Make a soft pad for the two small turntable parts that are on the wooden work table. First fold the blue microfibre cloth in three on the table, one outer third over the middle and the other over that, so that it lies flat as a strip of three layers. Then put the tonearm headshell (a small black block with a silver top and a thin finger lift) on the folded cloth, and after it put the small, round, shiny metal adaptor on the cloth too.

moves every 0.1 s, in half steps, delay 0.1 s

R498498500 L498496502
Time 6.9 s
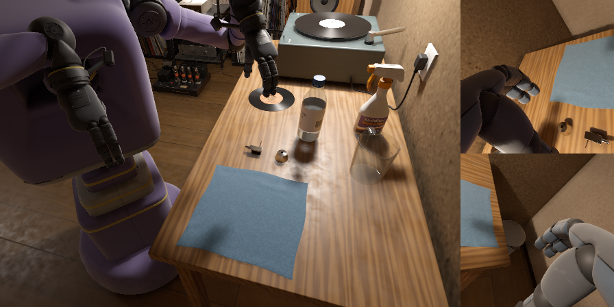C543 R438584351500600500549500413083t517489604i526592607m507592607e373547318 L516586406500600501451499587083t517511604i526408607m507408607e500586485

hold
Le502512486
Le500524478
L496498500t500498501i500502500m500502500e500524476
L498504486t500489501i500512500m500512500e506510482
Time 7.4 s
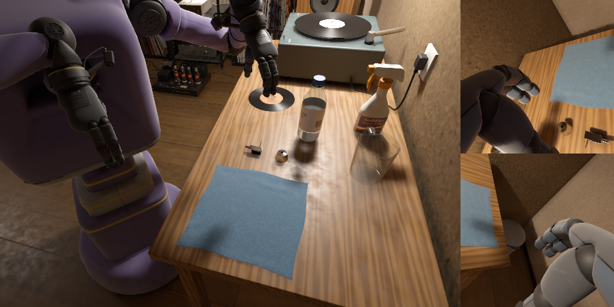C543 R438584351500600500549500413083t517489604i526592607m507592607e373547318 L516586406500600501451499587083t517511604i526408607m507408607e499590481

R496498502 L499512466
L503518440t500486501i500512500m500512500
L505526420t500488500i500511500m500511500
L507530412t500488500i500512500m500512500e541450465
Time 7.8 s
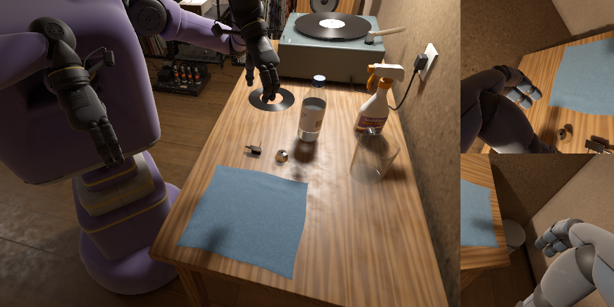C543 R438584351500600500549500413083t517489604i526592607m507592607e373547318 L516590396500600501451499587061t517498606i526421607m507421607e505584478

L507530418t500495500i500503500m500502500e531478449
L507528420i500502500m500502500e519516430
L507530412496502500500t500495499i500505499m500503499e511538414
L506534404t501484498i500513498m500508499e502542404
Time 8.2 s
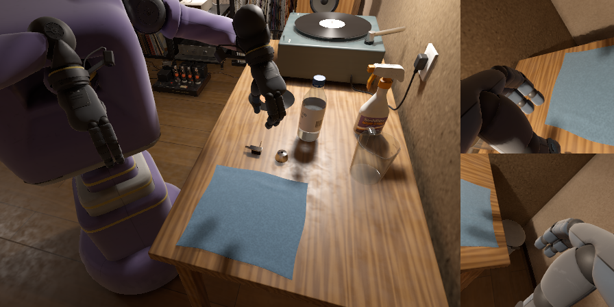C543 R438584351500600500549500413083t517489604i526592607m507592607e373547318 L519597378500600501451499587047t517490606i526428607m507428607e510585464

L504534404t500499500i500502500m500501500
L504532404t500502500i500500501m500500501
L504534404i500497501m500497501
L506534404498502500500
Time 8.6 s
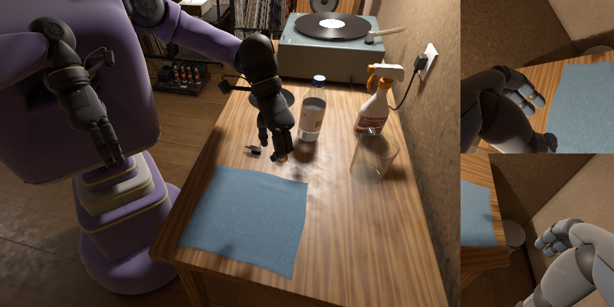C543 R438584351500600500549500413083t517489604i526592607m507592607e373547318 L520605357500600501452500588038t517486605i526432607m507432607e508592444

L506536404
L506538406
L506540406
L506540406
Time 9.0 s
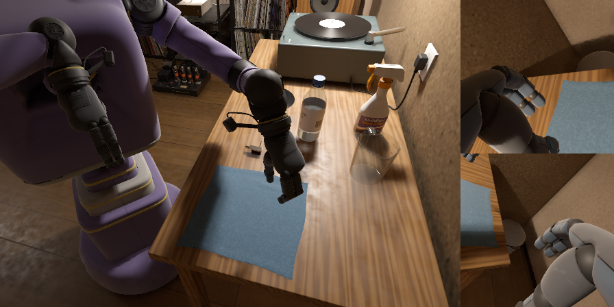C543 R438584351500600500549500413083t517489604i526592607m507592607e373547318 L522614337500600501453499588040t517487605i526432607m507432607e504594425

L504540406498502500500
L505538416
L503528438
L499516464
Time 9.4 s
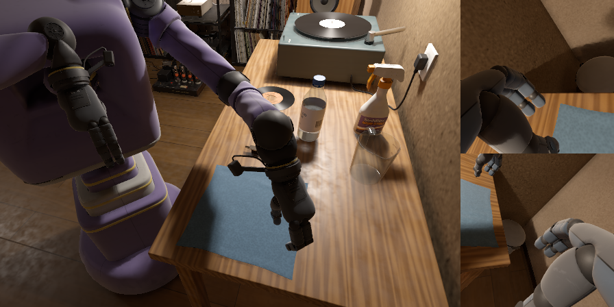C543 R438584351500600500549500413083t517489604i526592607m507592607e373547318 L524623318500600501454499589040t517487605i526432607m507432607e498592409

L498504484
hold
hold
L498498502
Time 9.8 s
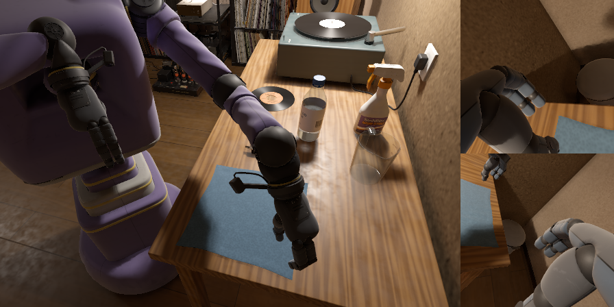C543 R438584351500600500549500413083t517489604i526592607m507592607e373547318 L524624314500600500454500589040t517487605i526432607m507432607e497591407

L498500502
L496508502
L494520500
L492532498498500500500
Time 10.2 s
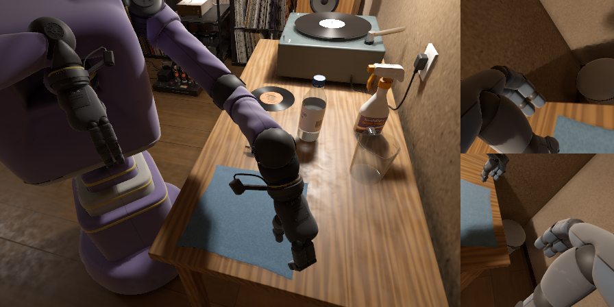C543 R438584351500600500549500413083t517489604i526592607m507592607e373547318 L524627314500600500454500589040t517487605i526432607m507432607e496592407

L492534498
L492526500
L494514500
L496506500
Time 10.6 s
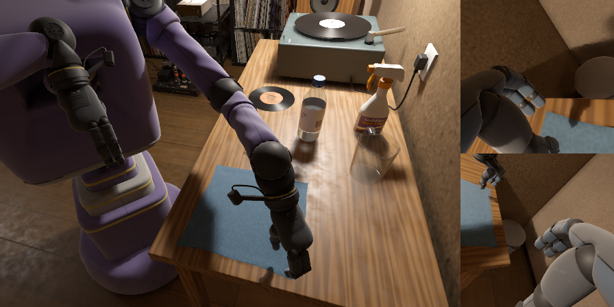C543 R438584351500600500549500413083t517489604i526592607m507592607e373547318 L523633314500600499454501589040t517487605i526432607m507432607e494595407

hold
hold
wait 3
L496492502
hold
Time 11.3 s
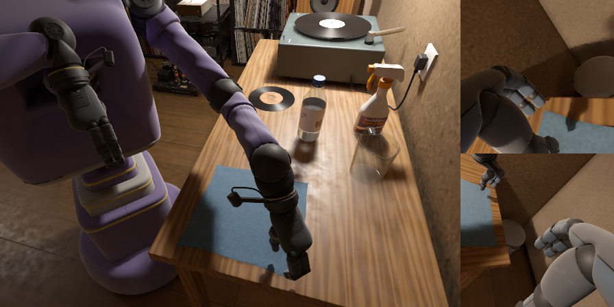C543 R438584351500600500549500413083t517489604i526592607m507592607e373547318 L523633314500600499454501589040t517487605i526432607m507432607e494595407

L496494502
hold
L498496502
hold
L498498502
L498504502
L498508502
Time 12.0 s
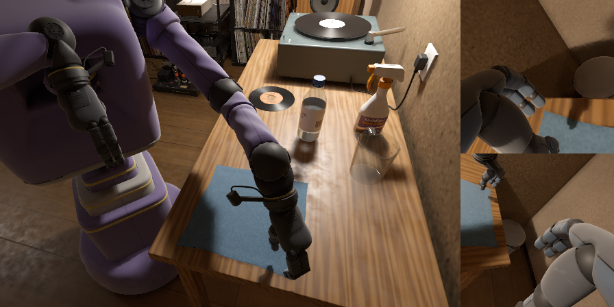C543 R438584351500600500549500413083t517489604i526592607m507592607e373547318 L523633314500600499454501589040t517487605i526432607m507432607e494595408

L498508502
L498508500
L498508500
L496508502
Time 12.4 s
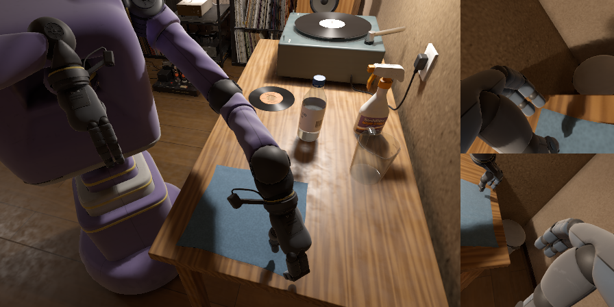C543 R438584351500600500549500413083t517489604i526592607m507592607e373547318 L523636314500600499454501589040t517487605i526432607m507432607e494596407

L498508502
L498508502
L498508500
L498508502
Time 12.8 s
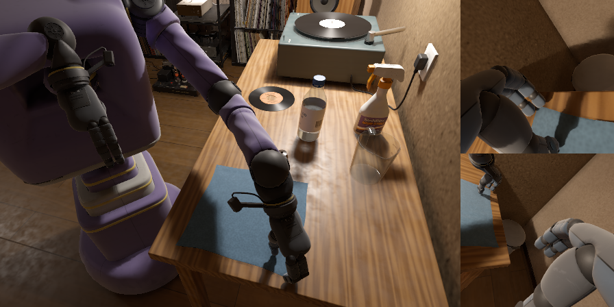C543 R438584351500600500549500413083t517489604i526592607m507592607e373547318 L523638314500600499454501589040t517487605i526432607m507432607e493596407

L498508502
L498496502
Lt500500501
hold
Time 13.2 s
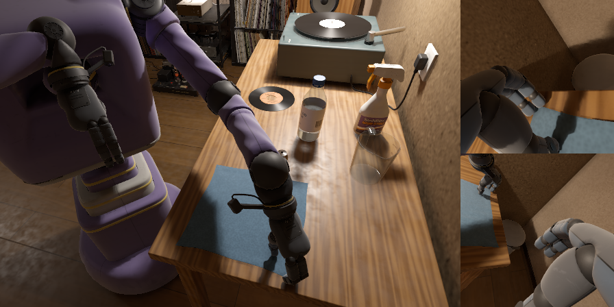C543 R438584351500600500549500413083t517489604i526592607m507592607e373547318 L523639314500600499454501589040t517488605i526432607m507432607e493596407

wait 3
L498502502
L498504502
hold
Lt500500499
hold
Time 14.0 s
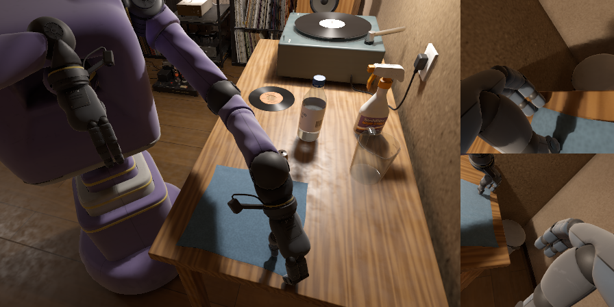C543 R438584351500600500549500413083t517489604i526592607m507592607e373547318 L523639314500600499454501589041t517488605i526432607m507432607e493596407

hold
L496504504t500495500i500506500m500506500
L496504506
L496504506
L496504506502500500500i500506500m500506500
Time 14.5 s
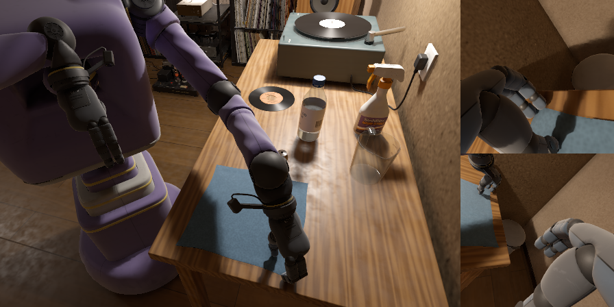C543 R438584351500600500549500413083t517489604i526592607m507592607e373547318 L523639314500600499454501589034t517486605i526437607m507437607e493596407

L496504506t500496501i500506500m500506500
L496504508t500496500i500506500m500506500
L496504508t500495500i500506500m500506500
L496504506t500495500i500506500m500506500
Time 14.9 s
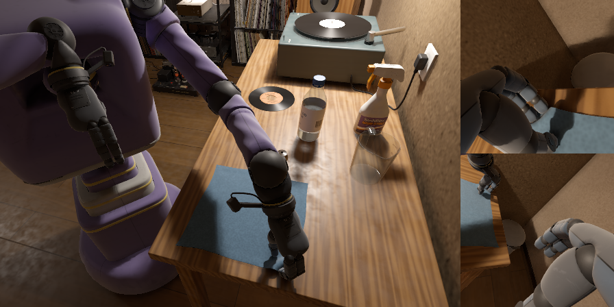C543 R438584351500600500549500413083t517489604i526592607m507592607e373547318 L522639315500600500454500589023t517482606i526443607m507443607e493597408

L496504506t499495500i500506500m500506500
L496504508t500495500i500506500m500506500
L496504506t500494500i500506500m500506500
L496504506t499494500i500506500m500506500
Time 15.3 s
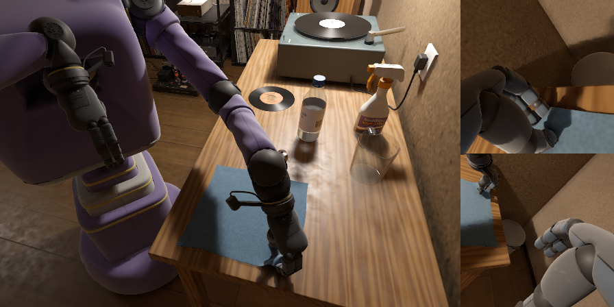C543 R438584351500600500549500413083t517489604i526592607m507592607e373547318 L522639316500600500454500589012t517478606i526450607m507450607e493597409

L496504506t499494500i500506500m500506500
L496504506t500493500i500506500m500506500
Lt500493500i500506500m500506500
Lt500493499
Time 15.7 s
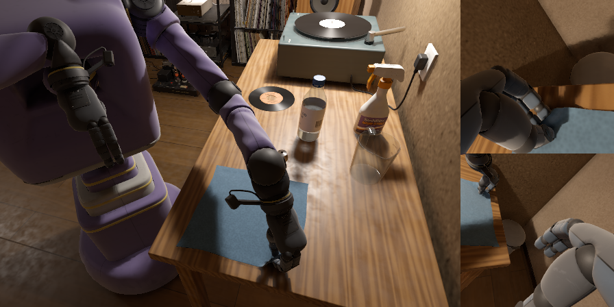C543 R438584351500600500549500413083t517489604i526592607m507592607e373547318 L522639316500600500454500589000t517473606i526457607m507457607e494598410

Lt500492499
Lt501485495i500508495m500505497
Lt502474490i500515491m500509495
Lt504466484i500521486m500513493
hold
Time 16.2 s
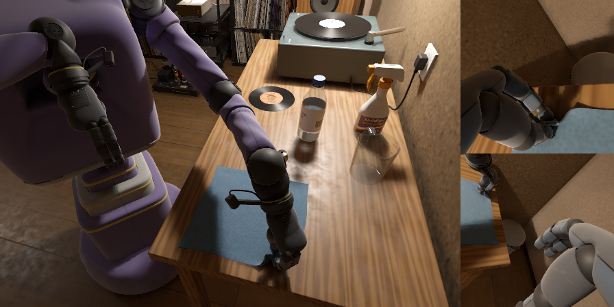C543 R438584351500600500549500413083t517489604i526592607m507592607e373547318 L522639316500600500454500589000t516471606i526459607m507459607e494598410

hold
hold
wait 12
L490492516498502500500
L483478530494504500500
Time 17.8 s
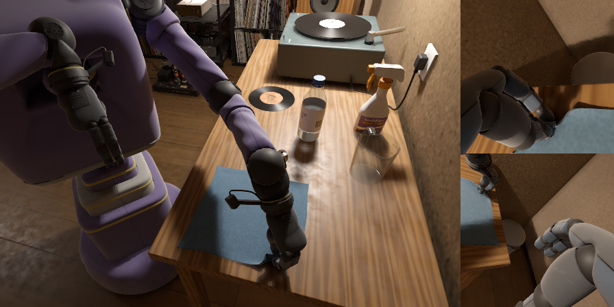C543 R438585351500600500549500413083t517489604i526592607m507592607e373547318 L521639317500600500455500589000t516470606i526459607m507459607e494598411

L475458546488506502500
L469448559486506504500
L469454571484510504500
L471464578480512504500
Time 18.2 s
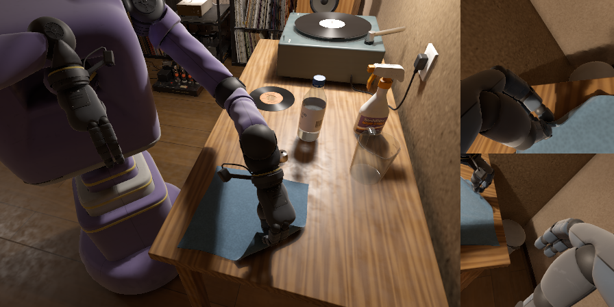C543 R438584351500600500549500413083t517489604i526592607m507592607e373547318 L515630329497599489459509591000t516470606i526459607m507459607e498603427

L475472582478514504500
L483478584478518504500
L511484576480522500500
L541490563480526498500
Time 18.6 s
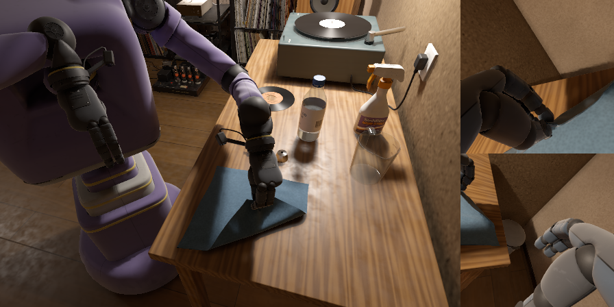C543 R438584351500600500549500413083t517489604i526592607m507592607e373547318 L513625346493596475471522593000t516470606i526459607m507459607e501602451

L561496547480528498500
L571506531480526498500
L568524509486518498500e508492488
L560542491494510496500e499510460
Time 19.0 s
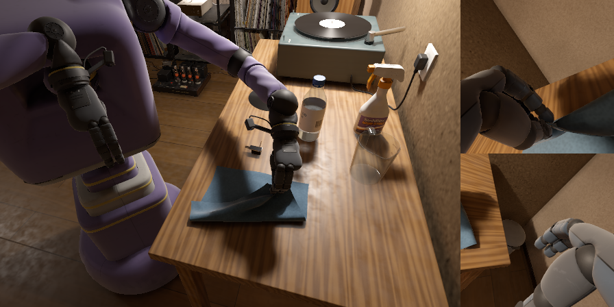C543 R438584351500600500549500413083t517489604i526592607m507592607e373547318 L528628352489593464487534593000t516470606i526459607m507459607e505596458

L538542483498506496500
L520530486
L508514494
hold
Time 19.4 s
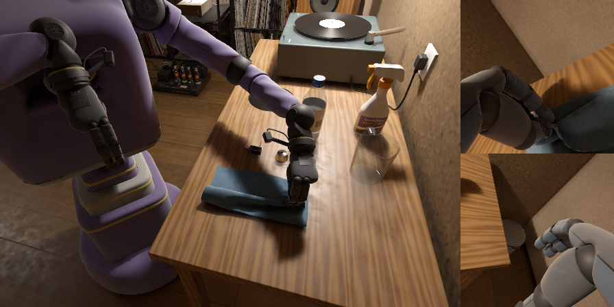C543 R438584351500600500549500413083t517489604i526592607m507592607e373547318 L534636350489593464490535593000t517470606i526459607m507459607e503599451

L498498500
hold
hold
hold
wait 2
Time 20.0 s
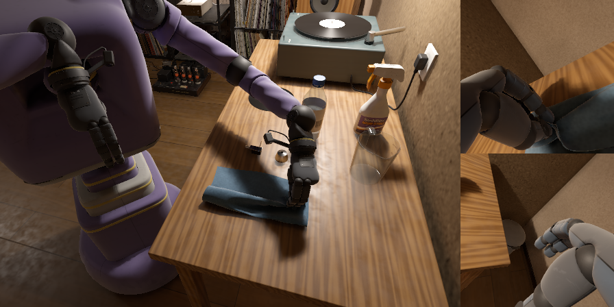C543 R438584351500600500549500413083t517489604i526592607m507592607e373547318 L534636350489593464490535593000t517470606i526459607m507459607e503599451

hold
L496496502500502500500
hold
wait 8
L492490496506500498500
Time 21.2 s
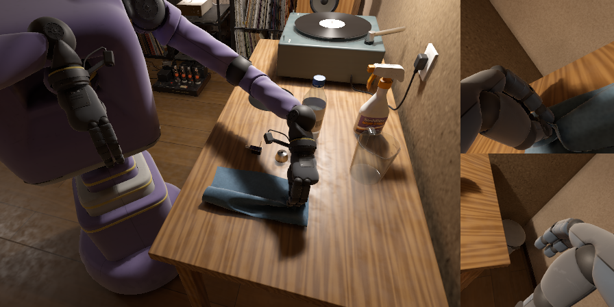C543 R438584351500600500549500413083t517489604i526592607m507592607e373547318 L534636350489593464491535593000t517470606i526459607m507459607e503599451

L484482488512500496500
L474474480516500494500
L468474473520500494500
L467476467518500494500
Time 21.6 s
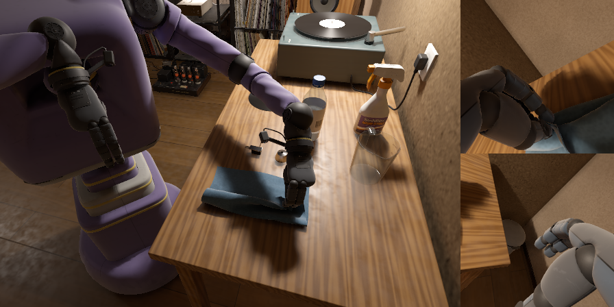C543 R438584351500600500549500413083t517489604i526592607m507592607e373547318 L529632346492596475492524597000t517470606i526459607m507459607e506596447

L467482465516500496500
L473488470510500496500
L482490480506500498500
L490494490
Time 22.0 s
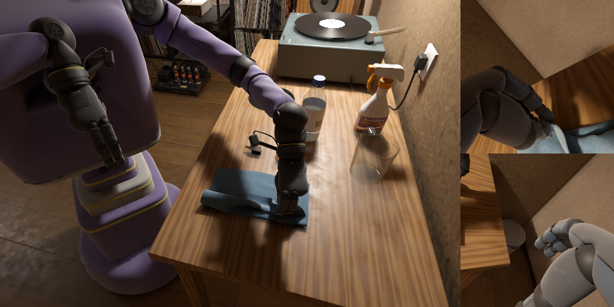C543 R438584351500600500549500413083t517489604i526592607m507592607e373547318 L525630340495598483493517598000t517470606i526459607m507459607e506595440

hold
hold
hold
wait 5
L494486500502500498500
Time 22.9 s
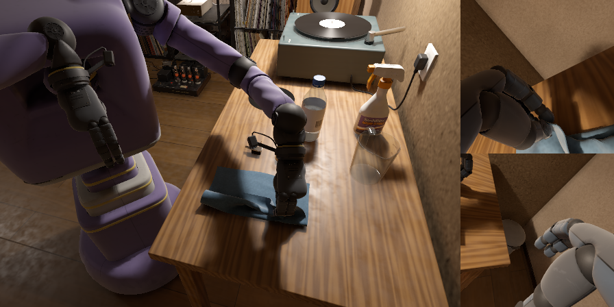C543 R438584351500600500549500413083t517489604i526592607m507592607e373547318 L524630339494598483493516598000t517470606i526459607m507459607e506595440

L492472496
L490454492504500498500
L488450488506500498500
L484474474508498498500
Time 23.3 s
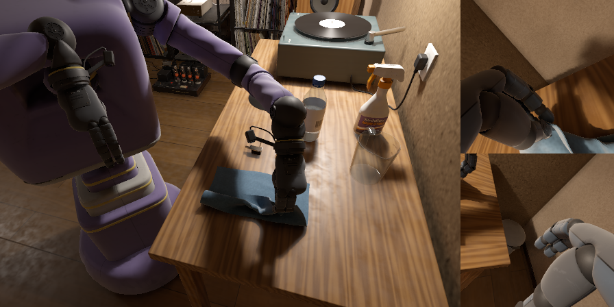C543 R438584351500600500549500413083t517489604i526592607m507592607e373547318 L523622337496599486493514599000t517470606i526459607m507459607e508592437

L483506464510500498500
L487520468508500498500
L492516480504500498500
L496506492502500498500
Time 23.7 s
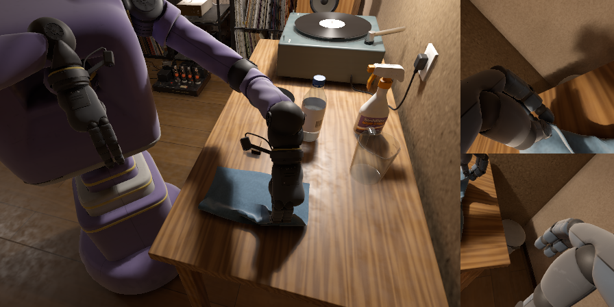C543 R438585351500600500549500413083t517489604i526592607m507592607e373547318 L521625331497600492493508599000t517470606i526459607m507459607e506593429

hold
hold
hold
L504500514492500502500
L512504528484500504500
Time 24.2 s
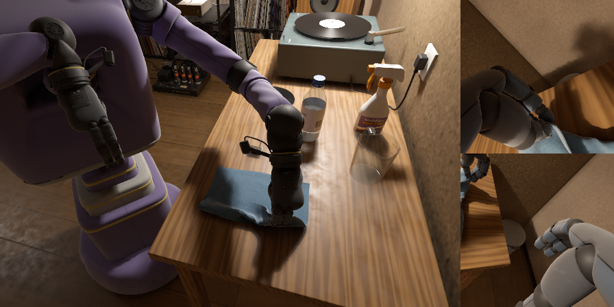C543 R438584351500600500549500413083t517489604i526592607m507592607e373547318 L521625331497600491493508599000t517470606i526459607m507459607e506593430

L519510544474500508500
L525514552468500511500
L529524554470500509500
L527532546476500506500
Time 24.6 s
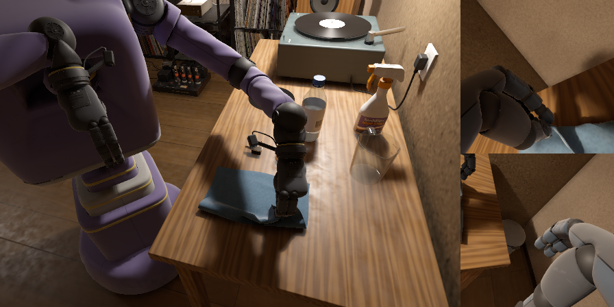C543 R438584351500600500549500413083t517489604i526592607m507592607e373547318 L526628340491596473492527596000t516470606i526459607m507459607e505597445

L521532532486500504500
L512522518494498502500
L502510506
L498502502
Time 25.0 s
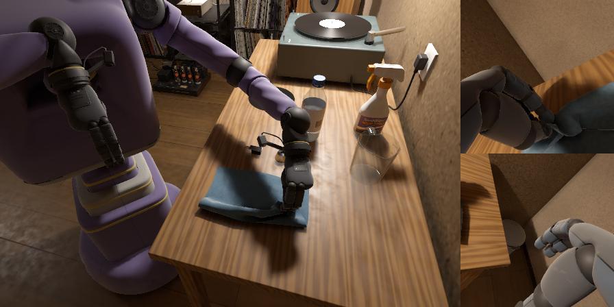C543 R438584351500600500549500413083t517489604i526592607m507592607e373547318 L530635346489593464490535593000t516470606i526459607m507459607e503599449

hold
hold
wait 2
L486490502504502498500
L472482502510502496500
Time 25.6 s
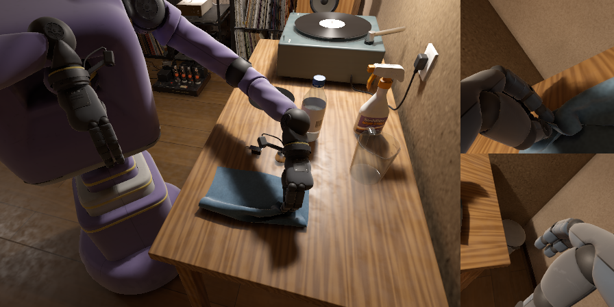C543 R438584351500600500549500413083t517489604i526592607m507592607e373547318 L530635346489593464490535593000t516470606i526459607m507459607e503599449

L460472501516500496500
L456466495518500494500
L476464480512500496500
L499470468
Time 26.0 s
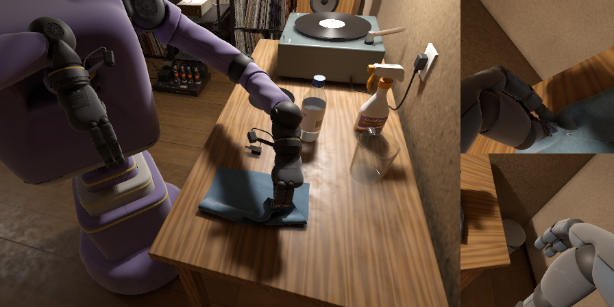C543 R438584351500600500549500413083t517489604i526592607m507592607e373547318 L522629345493596474492525597000t516470606i526459607m507459607e506596448

L511502468492500504500
L510532476482500506500
L506538488482500504500
L502526494488500502500
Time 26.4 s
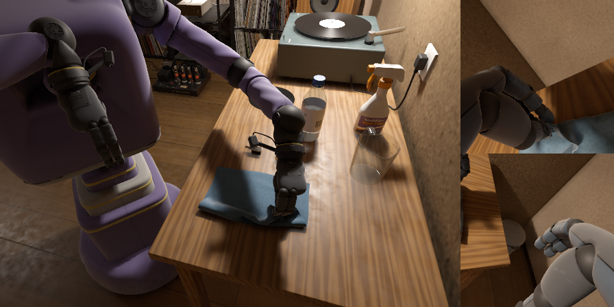C543 R438585351500600500549500413083t517489604i526592607m507592607e373547318 L524632339489594468491531595000t516470606i526459607m507459607e503599443

hold
L498502500
hold
hold
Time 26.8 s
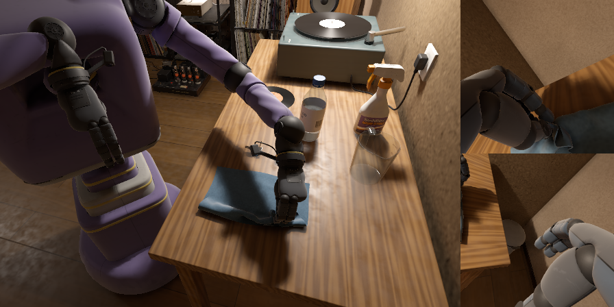C543 R438584351500600500549500413083t517489604i526592607m507592607e373547318 L525635338489593465491534594000t516470606i526459607m507459607e502601443

L496484500504500498500
L492470500510500496500
L492454500516500494500
L490446498520500494500
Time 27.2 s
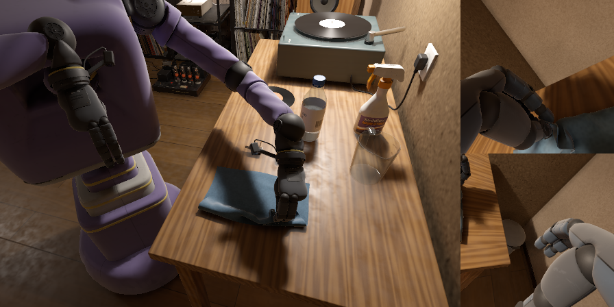C543 R438584351500600500549500413083t517489604i526592607m507592607e373547318 L524632338490595470491530595000t516470606i526459607m507459607e505598442

L490452492522500494500
L490470486522500494500
L488500478516500494500
L489526470512500496500
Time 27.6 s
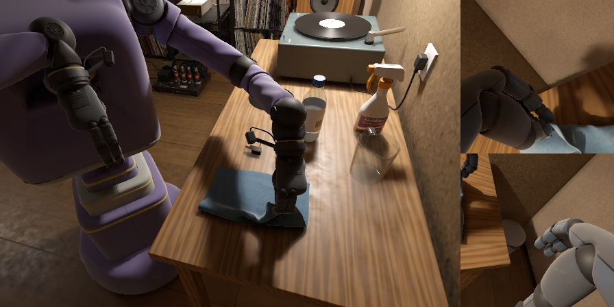C543 R438584351500600500549500413083t517489604i526592607m507592607e373547318 L523624336495599484492515599000t516470606i526459607m507459607e507593435

L489540466510500498500
L491538470506500498500
L500520494492500502500
L512500520476500506500
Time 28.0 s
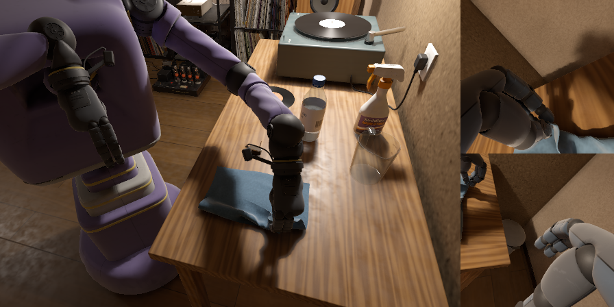C543 R438585351500600500549500413083t517489604i526592607m507592607e373547318 L521632329496599490493510599000t517470606i526459607m507459607e504596429

L521498538468500509500
L523506542468500509500
L519512534476500506500
L514510522484500504500e496506522
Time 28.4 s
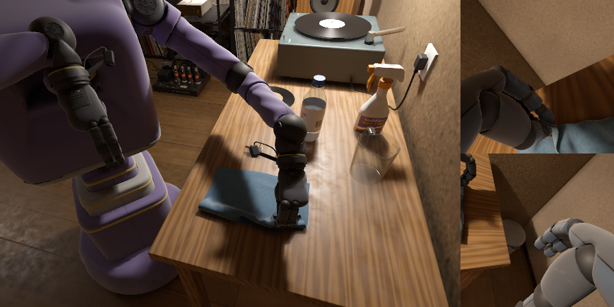C543 R438584351500600500549500413083t517489604i526592607m507592607e373547318 L526634336490595469491530595000t517470606i526459607m507459607e503599441

L506502510492500502500
hold
hold
hold
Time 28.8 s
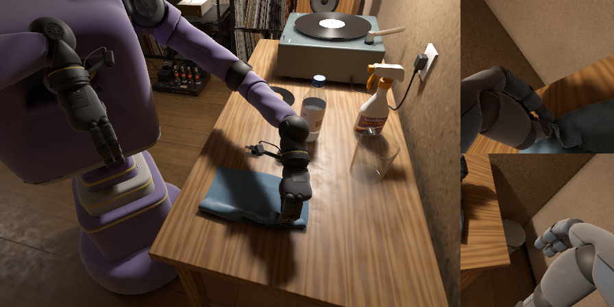C543 R438584351500600500549500413083t517489604i526592607m507592607e373547318 L527635338489593464491535593000t516470606i526459607m507459607e503599443

hold
Lt504469485
Lt503474488i500515490m500507495
Lt501492497i500498497m500494499
L498498502t500510499i500478501m500482500
Lt500518500i500476500m500477500
Lt500521500i500478500m500480500
Lt500512500i500489499
